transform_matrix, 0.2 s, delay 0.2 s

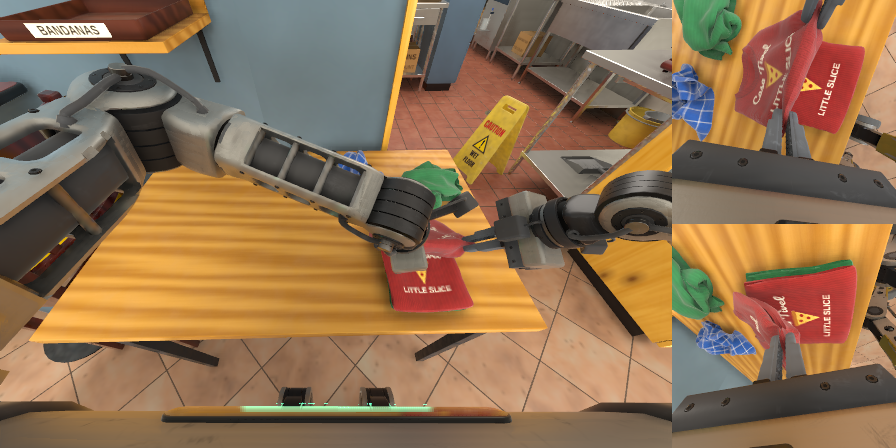R 352 -260 154, 33 35 -88, -94 2 -35, 7. L 348 -133 153, 36 -32 -88, -93 -10 -35, 7. Base. Head 0 52. Camera 115 0 517, 62 0 -79, 0 -100 0
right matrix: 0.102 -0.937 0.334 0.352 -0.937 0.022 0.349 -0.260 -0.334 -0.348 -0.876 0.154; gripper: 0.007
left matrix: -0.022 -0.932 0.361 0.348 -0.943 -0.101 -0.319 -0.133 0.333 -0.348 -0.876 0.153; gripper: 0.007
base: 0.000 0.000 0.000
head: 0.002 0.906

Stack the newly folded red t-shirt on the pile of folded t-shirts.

right matrix: 0.083 -0.958 0.276 0.320 -0.937 0.019 0.348 -0.261 -0.338 -0.287 -0.896 0.119; gripper: 0.004
left matrix: -0.013 -0.954 0.298 0.316 -0.942 -0.088 -0.323 -0.133 0.335 -0.285 -0.898 0.120; gripper: 0.006
